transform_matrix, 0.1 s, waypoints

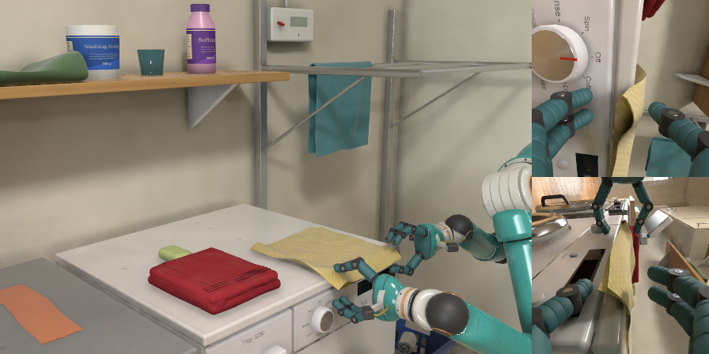R 295 318 848, 17 98 -7, 2 7 100, 54, tips 0 -36 145, 12 35 146, -12 35 146. L 286 529 839, 100 -2 -9, 9 1 100, 55, tips 0 37 145, 12 -35 147, -12 -35 147. Camera -362 1394 1317, 69 -69 -23, -71 -71 0
right matrix: -0.985 0.020 0.170 0.295 0.171 0.066 0.983 0.318 0.009 0.998 -0.069 0.848; gripper: 0.054; thumb: 0.000 -0.036 0.145; index: 0.012 0.035 0.146; middle: -0.012 0.035 0.146
left matrix: 0.018 0.094 0.995 0.286 1.000 0.014 -0.019 0.529 -0.016 0.996 -0.093 0.839; gripper: 0.055; thumb: 0.000 0.037 0.145; index: 0.012 -0.035 0.147; middle: -0.012 -0.035 0.147

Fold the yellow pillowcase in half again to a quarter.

right matrix: -0.985 0.026 0.170 0.295 0.172 0.064 0.983 0.326 0.015 0.998 -0.068 0.848; index: 0.012 0.034 0.146
left matrix: 0.018 0.094 0.995 0.292 1.000 0.015 -0.019 0.529 -0.017 0.995 -0.093 0.839; thumb: 0.000 0.036 0.145; index: 0.012 -0.036 0.147
